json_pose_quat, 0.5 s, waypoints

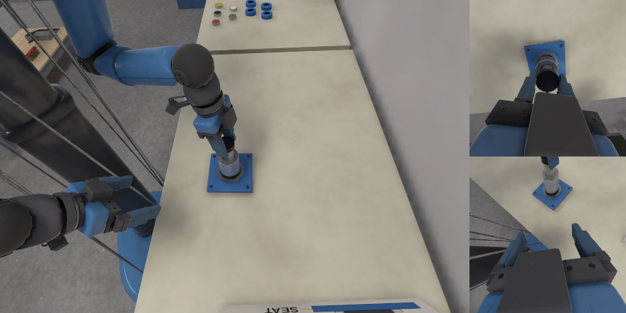R 237 24 172, 4 70 -71, 100 -5 0, 94. L 279 252 146, 16 6 -98, 34 -94 0, 44. Base. Camera 558 10 634, -40 39 -83, 76 64 -7
{"right": {"position": [0.237, 0.024, 0.172], "rotation": [0.262, -0.670, -0.637, -0.278], "gripper": 0.094}, "left": {"position": [0.279, 0.252, 0.146], "rotation": [0.014, -0.981, -0.173, -0.086], "gripper": 0.044}, "base": [0.000, 0.000, 0.000]}

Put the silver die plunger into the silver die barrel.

{"left": {"position": [0.279, 0.252, 0.137], "rotation": [0.014, -0.981, -0.173, -0.087], "gripper": 0.034}}
